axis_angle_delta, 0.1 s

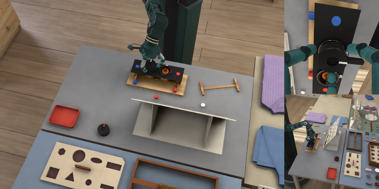R 247 203 120, 0 -1 -100, -96 -27 0, 65, tips 0 -41 152, 36 21 152, -35 20 152. Base. Camera 807 928 1321, -30 -43 -85, -79 61 -3

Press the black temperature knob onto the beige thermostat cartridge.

position: 0.0 0.0 0.0; gripper: 6.8; thumb: 0.0 -0.2 0.0; index: 0.1 0.1 0.0; middle: -0.2 0.1 0.0
base: 0.0 0.0 0.0
